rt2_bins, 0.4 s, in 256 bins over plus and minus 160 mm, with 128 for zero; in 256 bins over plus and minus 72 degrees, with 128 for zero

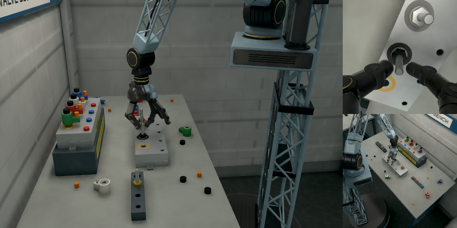R 507 287 124, 0 0 -100, -74 -67 0, 19, tips 0 -22 176, 30 108 170, 0 20 178, -30 102 173. Base. Camera 122 1445 684, 20 -90 -39, -97 -23 1

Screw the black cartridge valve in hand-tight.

0 128 128 119 130 126 153 181 128 123 128 128 133 123 128 134 128 128 138 120 128 128 128
